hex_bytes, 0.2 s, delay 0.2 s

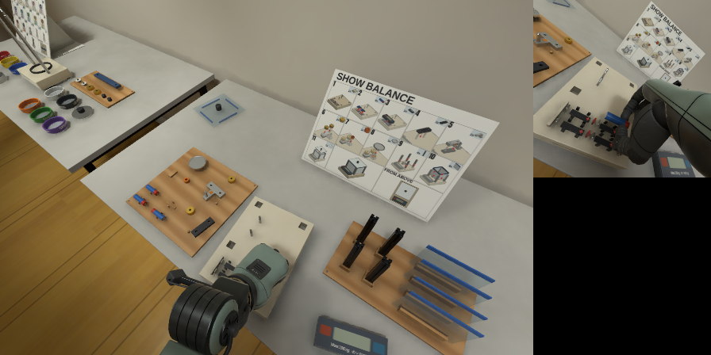R -32 598 168, 0 100 1, 60 -1 80, 2, tips 22 40 128, 24 70 130, 8 53 78, -13 51 69. Base. Camera 661, -2 79 61, 100 3 0

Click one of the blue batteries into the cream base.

7F97FF83C800800800FFF800800800800800800800800800800800800800800800
